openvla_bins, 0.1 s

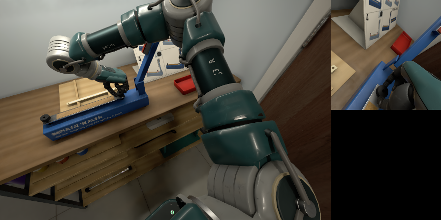R -185 -72 545, 0 65 76, 81 -45 38, 11, tips 15 29 124, 15 67 125, 7 44 73, -10 40 64, -21 40 58. Base. Camera 470, 0 -64 -77

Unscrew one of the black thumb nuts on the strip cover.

128 128 128 128 122 121 0 128 129 128 128 127 128 128 128 127 128 128 127 128 128 128 128 128 128
